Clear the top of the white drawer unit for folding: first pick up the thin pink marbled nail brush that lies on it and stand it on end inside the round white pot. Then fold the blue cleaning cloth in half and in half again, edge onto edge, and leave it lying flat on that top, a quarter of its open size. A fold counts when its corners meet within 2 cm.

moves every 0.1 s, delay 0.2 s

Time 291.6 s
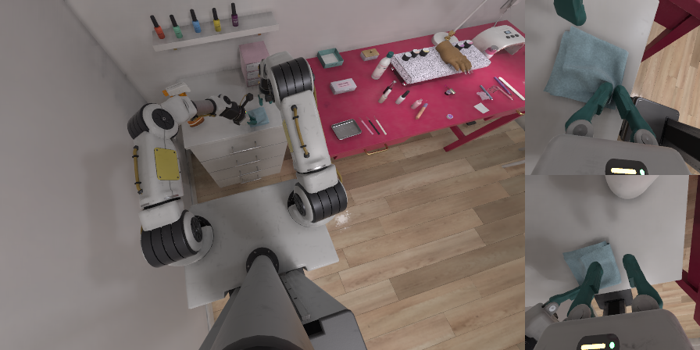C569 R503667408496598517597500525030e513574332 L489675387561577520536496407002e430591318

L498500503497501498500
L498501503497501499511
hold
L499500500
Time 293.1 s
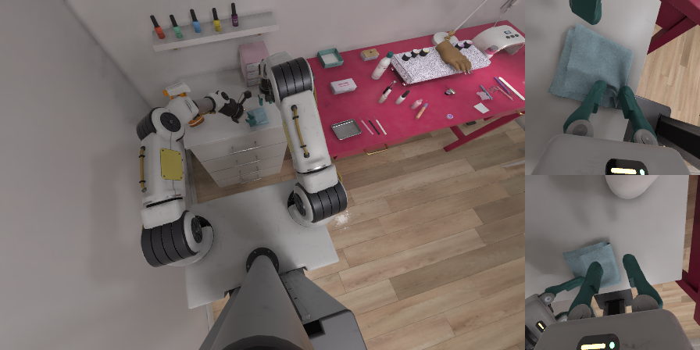C569 R503667408496598517597499525030e513574332 L488676390563576513534488407018e432596320

L500498501
L500498500
hold
hold
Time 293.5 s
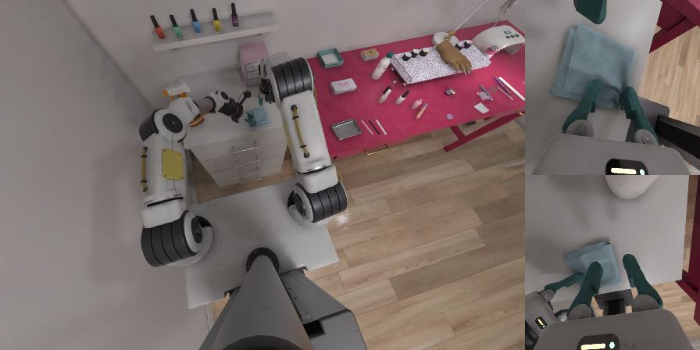C569 R503667408496598517597499525030e513574332 L488677391564576513534487407028e433597320

hold
L500498498500500500504
L500496497
L500494497
L499493497
L499493498500500500506
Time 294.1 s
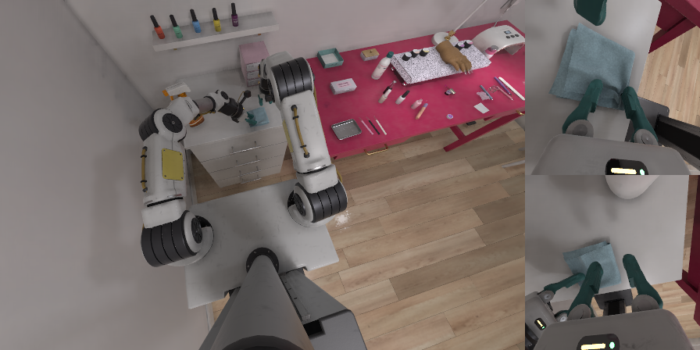C569 R503667408496598517597500525030e513574332 L488676390564576512534486407028e433597320

L498493499501500500497
L497491499502501500500
L496490500503501501492
L496489501504501501500
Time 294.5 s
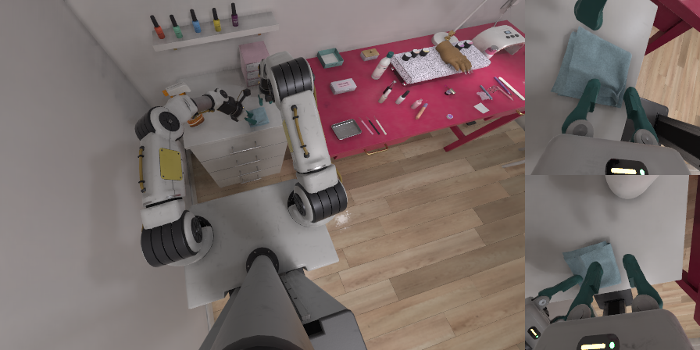C569 R503667408496598517597500525030e513574332 L488674390564576513534487407034e432595319

L495490501504501500496
L495494501504501500500
L495498502504501500495
L497500502504501500500
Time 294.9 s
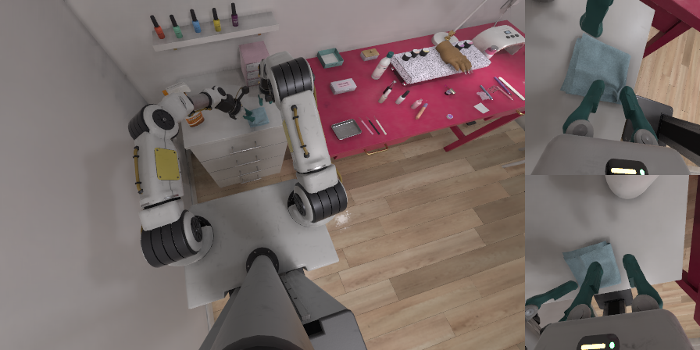C569 R503667408496598517597500525030e513574332 L486670391563576516533492406022e430592318

L497500502503501500495
L497501502503501501500
L497501503503500501497
L498502503502500500500
